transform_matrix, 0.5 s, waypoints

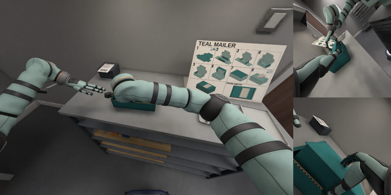R 580 61 925, 24 -3 -97, 96 -12 25, 70, tips 11 -6 104, 17 76 105, 3 76 104. L 574 300 906, 1 -19 -98, -7 98 -19, 25, tips 47 -87 62, 23 -121 81, 4 -129 86. Base. Head 0 31. Camera 211 2 1268, 70 0 -71, 0 -100 0
right matrix: 0.124 0.962 0.245 0.580 0.992 -0.120 -0.035 0.061 -0.004 0.247 -0.969 0.925; gripper: 0.070; thumb: 0.011 -0.006 0.104; index: 0.017 0.076 0.105; middle: 0.003 0.076 0.104
left matrix: -0.998 -0.067 0.014 0.574 -0.068 0.979 -0.194 0.300 -0.001 -0.194 -0.981 0.906; gripper: 0.025; thumb: 0.047 -0.087 0.062; index: 0.023 -0.121 0.081; middle: 0.004 -0.129 0.086
base: 0.000 0.000 0.000
head: -0.001 0.549

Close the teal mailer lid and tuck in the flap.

right matrix: 0.124 0.962 0.244 0.581 0.992 -0.119 -0.034 0.061 -0.004 0.247 -0.969 0.924; gripper: 0.053; thumb: 0.009 0.001 0.106; middle: 0.003 0.076 0.105
left matrix: -0.998 -0.067 0.014 0.574 -0.068 0.979 -0.194 0.300 0.000 -0.194 -0.981 0.906; middle: 0.004 -0.128 0.086
head: -0.003 0.549
